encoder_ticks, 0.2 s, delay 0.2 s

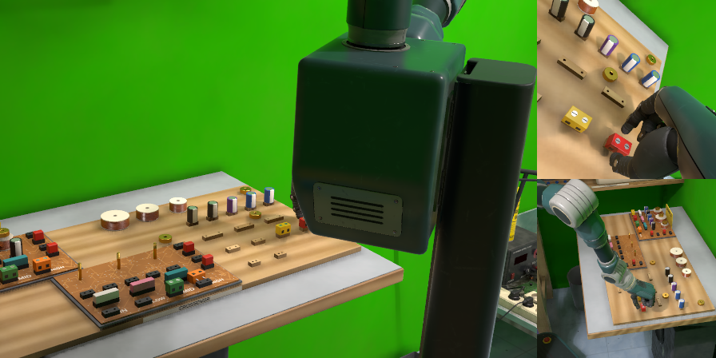R joints 10 108 -76 113 -18 -26 140, 274 -530 41, 1 0 -100, 85 -53 0, 14, tips 15 26 125, 15 67 126, 6 43 74, -10 40 66, -21 39 60. Torso joints 785. Base. Camera -150 931 705, 31 -88 -36, -94 -35 4
2160,3278,1185,3334,1842,1753,3641,14,15,26,125,15,67,126,6,43,74,-10,40,66,-21,39,60,785,0,0,2048

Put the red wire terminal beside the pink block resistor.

2158,3269,1184,3330,1844,1746,3637,14,15,26,125,15,66,125,6,43,74,-10,40,66,-21,39,60,785,0,0,2048
